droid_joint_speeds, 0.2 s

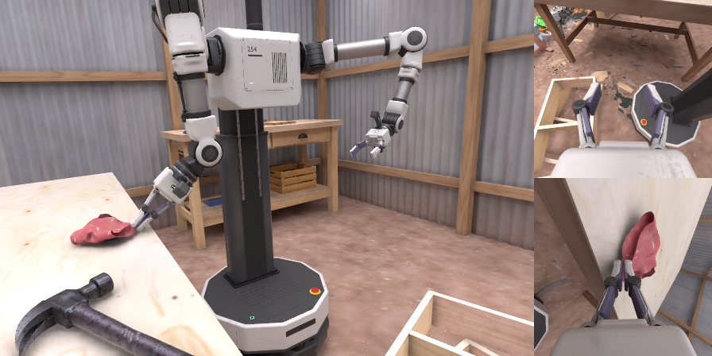R joints 102 22 106 73 54 95, 411 -526 799, -9 -75 -66, -8 -65 75, 1. L joints 105 51 119 58 -44 -11, 340 253 852, 15 -89 -43, -99 -17 0, 70. Torso joints 702. Camera 1146 -615 1035, -84 49 -22, 51 86 -6

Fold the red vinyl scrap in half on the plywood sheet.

[0.31, 0.54, 0.06, -0.05, -0.38, -0.28, 0.98, 0.00, 0.00, -0.01, -0.01, 0.00, 0.01, 0.27, 0.000]
